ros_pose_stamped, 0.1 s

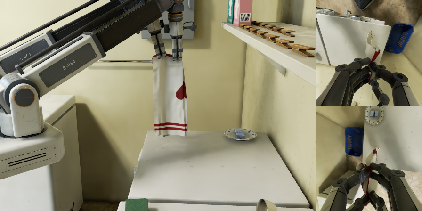R 675 -238 367, 14 9 -99, -60 -78 -16, 0, tips 0 -7 143, 12 8 145, -12 8 145. L 623 -199 377, 15 -22 -97, 63 77 -8, 0, tips 0 10 143, 12 -5 145, -12 -5 145. Camera -296 -1256 575, 62 73 -28, 76 -65 -1
right_pose: {position: {x: 0.6748, y: -0.2379, z: 0.3675}, orientation: {x: -0.943, y: 0.321, z: -0.053, w: 0.065}}
right_gripper: {position: 0.0000}
right_thumb: {thumb_x: 0.0000, thumb_y: -0.0074, thumb_z: 0.1431}
right_index: {index_x: 0.0115, index_y: 0.0085, index_z: 0.1451}
right_middle: {middle_x: -0.0115, middle_y: 0.0079, middle_z: 0.1449}
left_pose: {position: {x: 0.6234, y: -0.1993, z: 0.3767}, orientation: {x: 0.328, y: 0.935, z: -0.079, w: 0.106}}
left_gripper: {position: 0.0000}
left_thumb: {thumb_x: 0.0000, thumb_y: 0.0101, thumb_z: 0.1432}
left_index: {index_x: 0.0115, index_y: -0.0050, index_z: 0.1446}
left_middle: {middle_x: -0.0115, middle_y: -0.0051, middle_z: 0.1447}

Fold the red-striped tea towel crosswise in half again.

right_pose: {position: {x: 0.6748, y: -0.2379, z: 0.3676}, orientation: {x: -0.943, y: 0.321, z: -0.053, w: 0.065}}
right_thumb: {thumb_x: 0.0000, thumb_y: -0.0048, thumb_z: 0.1421}
right_index: {index_x: 0.0115, index_y: 0.0059, index_z: 0.1442}
right_middle: {middle_x: -0.0115, middle_y: 0.0069, middle_z: 0.1447}
left_pose: {position: {x: 0.6234, y: -0.1993, z: 0.3768}, orientation: {x: 0.328, y: 0.935, z: -0.079, w: 0.105}}
left_gripper: {position: 0.0006}
left_thumb: {thumb_x: 0.0000, thumb_y: 0.0079, thumb_z: 0.1424}
left_index: {index_x: 0.0115, index_y: -0.0032, index_z: 0.1439}
left_middle: {middle_x: -0.0115, middle_y: -0.0033, middle_z: 0.1440}
